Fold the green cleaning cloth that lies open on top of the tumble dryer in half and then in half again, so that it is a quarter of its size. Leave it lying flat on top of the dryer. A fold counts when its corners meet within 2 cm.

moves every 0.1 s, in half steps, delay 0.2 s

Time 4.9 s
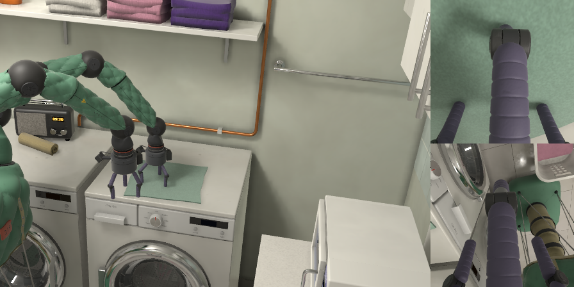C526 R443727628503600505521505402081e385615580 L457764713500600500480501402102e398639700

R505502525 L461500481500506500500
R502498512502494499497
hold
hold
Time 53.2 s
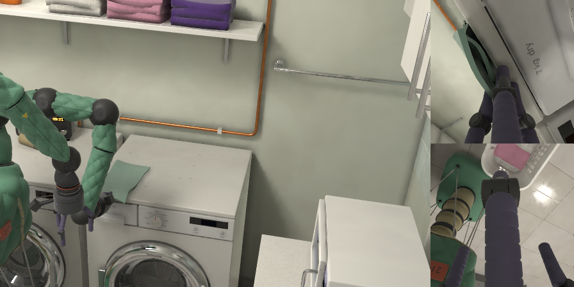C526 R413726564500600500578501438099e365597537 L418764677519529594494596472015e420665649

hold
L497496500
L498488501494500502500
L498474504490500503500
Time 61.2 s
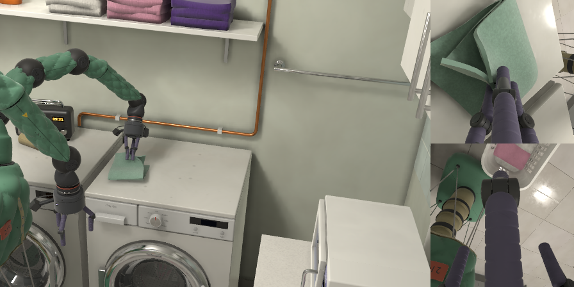C526 R413726564500600500578501438099e365597537 L430749731496580440495440420017e380646721

hold
L497498497
hold
hold
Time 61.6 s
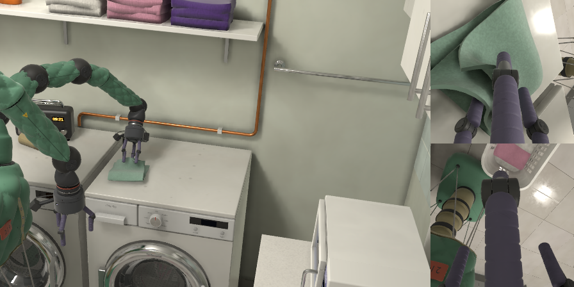C526 R413726564500600500578501438099e365597537 L430752732497575434496434425046e381655723

hold
hold
L498482504500500500503
L499470511503500500509
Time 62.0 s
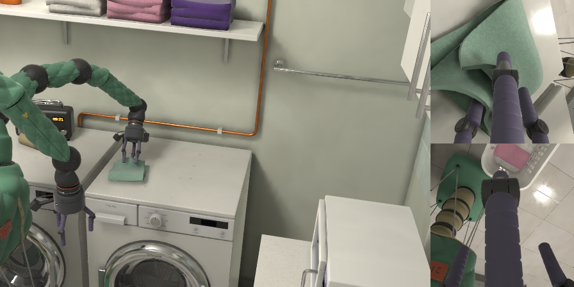C526 R413726564500600500578501438099e365597537 L430753732497575434496434425046e381655723

L501458517507500499500
L504456517513500500517
L511466509523502499500
L514478501533502499510
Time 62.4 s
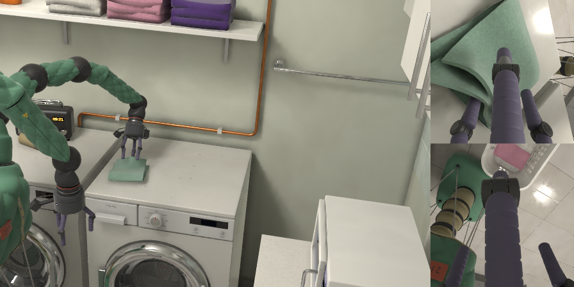C526 R413726564500600500578501438099e365597537 L430749734497576435496435424057e381653723

L516490494541502499500
L519494492546502498510
L519496492547502497500
L519496492547502497510
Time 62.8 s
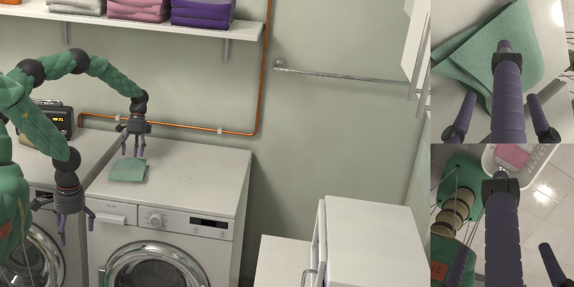C526 R413726564500600500578501438099e365597537 L433746735496586449495449414074e381644720

L519498492547502497500
L519496492547502497507
L518494490541500497500
L515494493534500497500
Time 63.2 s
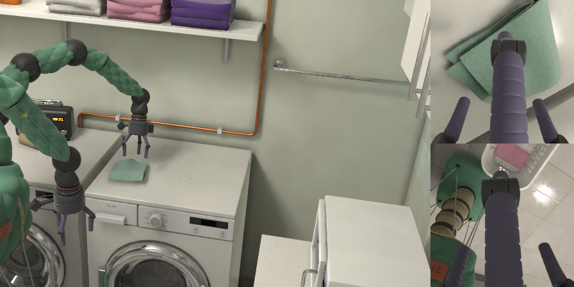C526 R413726564500600500578501438099e365597537 L436746734497596473494472404091e381634713

L509494495522500498500
L505496496
hold
hold
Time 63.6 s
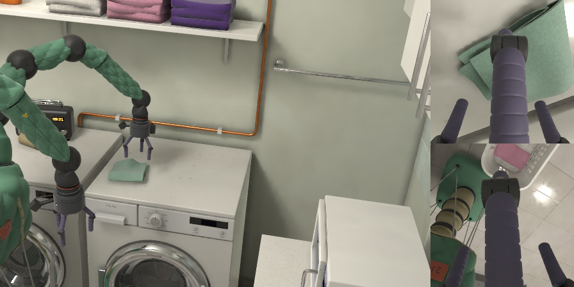C526 R413726564500600500578501438099e365597537 L439746733498599490493490401095e381628708

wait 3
L496496498
L496496498501500502500
hold
hold
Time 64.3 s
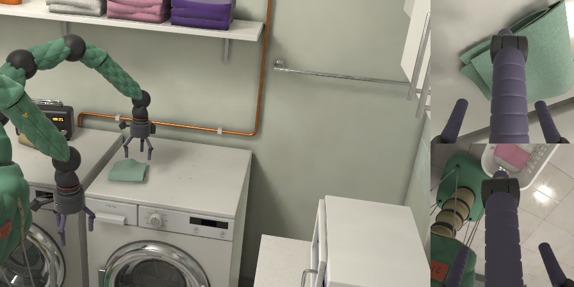C526 R413726564500600500578501438099e365597537 L439746733498600491493491401095e381628708

hold
L494500508509496498493
L489502517517492496483
L482506531527486495500
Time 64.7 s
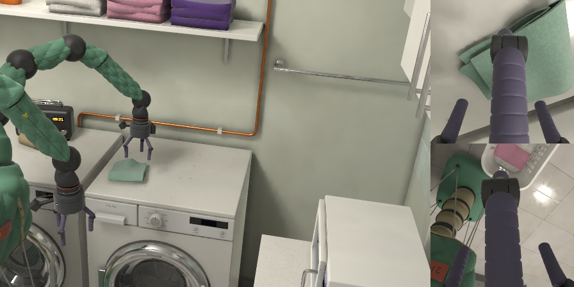C526 R413726564500600500578501438099e365597537 L439746733497600491493491401095e381628707

L478508539536480496472
L476510543540478495500
L478512545542478494465
L481516542539480493500
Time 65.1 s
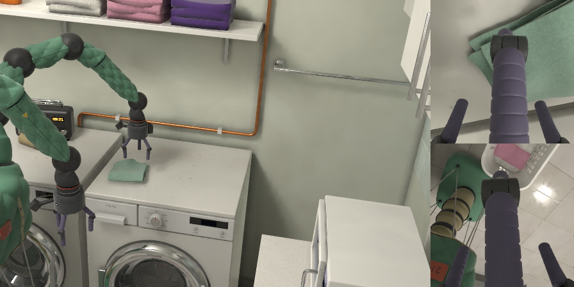C526 R413726564500600500578501438099e365597537 L436748738499600506501506400095e379626707

L483524535533482496470
L486534524524488498500
L492540515
L495538507
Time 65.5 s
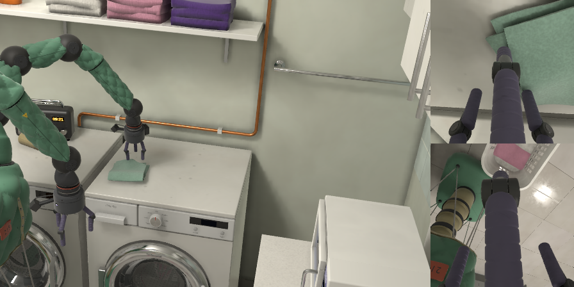C526 R413726564500600500578501438099e365597537 L433751744500597525512525404058e378627705

L497532503504498499506
L501518502502500499500
L500510500502502499512
L504504502500504500500
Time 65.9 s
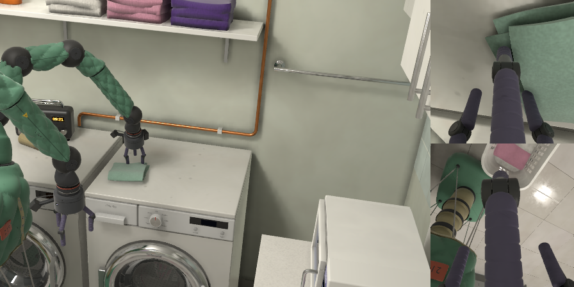C526 R413726564500600500578501438099e365597537 L433757746500595530514529406058e380632705

L504504502500506500513
L505502503500506500500
L505502503500506500500
hold
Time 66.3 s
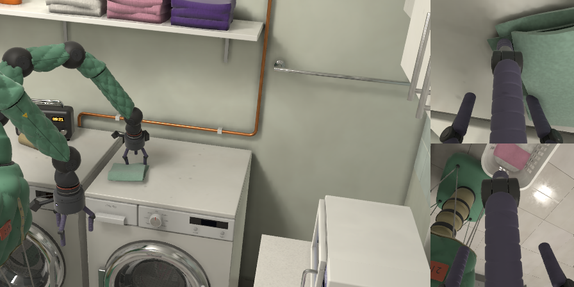C526 R413726564500600500578501438099e365597537 L434758746500595530512530405075e381634705

hold
hold
hold
L500486497
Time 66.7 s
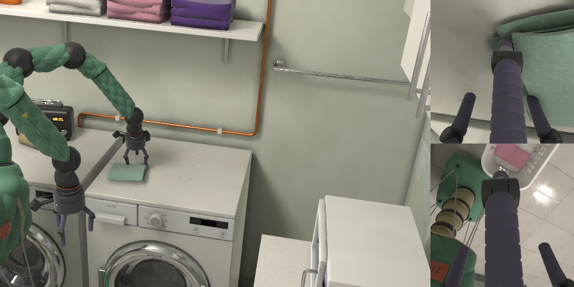C526 R413726564500600500578501438099e365597537 L434758747500596530510529405075e381634706

L500472497499500498503
L505458491495498497500
L509450482489494496507
L514456470481490493500
L520464462472486492505
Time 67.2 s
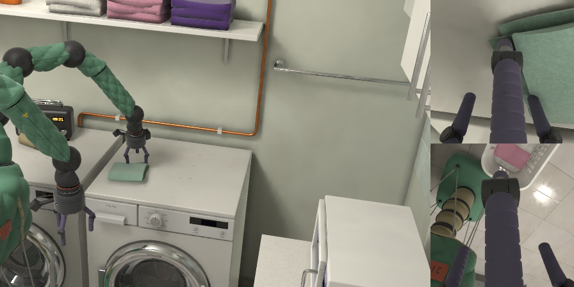C526 R413726564500600500578501438099e365597537 L435756747500596529511529405075e380632705

L525474455465484490500
L530480452461482488504
L530480449461482488500
L530482449461482488503
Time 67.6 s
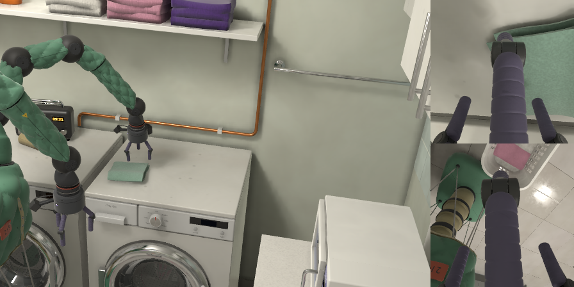C526 R413726564500600500578501438099e365597537 L438750741503599517518516403087e380628705

L527482454465484490500
L523484462471486490500
L515488474479492494500
hold
